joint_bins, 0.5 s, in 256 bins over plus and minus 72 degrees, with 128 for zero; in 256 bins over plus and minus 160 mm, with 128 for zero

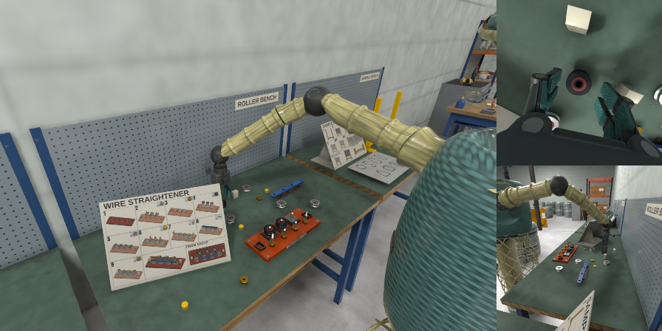R joints 104 28 37 69 -56 -54 44, 910 -315 53, 0 0 -100, -35 -94 0, 69. Torso joints 775. Base. Camera 290 603 808, 41 -79 -46, -88 -47 2

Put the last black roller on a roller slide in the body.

124 126 127 125 129 131 127 157 128 128 128 128
